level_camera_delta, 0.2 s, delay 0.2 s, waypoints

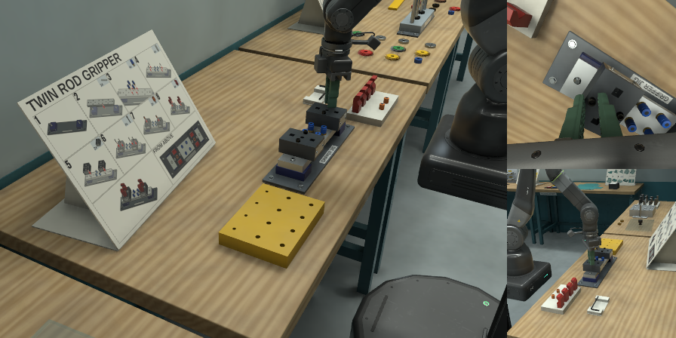R 195 519 1140, 0 100 -1, 16 0 -99, 15. Base. Camera 616, 1 53 85, 100 -1 0

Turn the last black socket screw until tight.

R500499500500402500500 B500501500
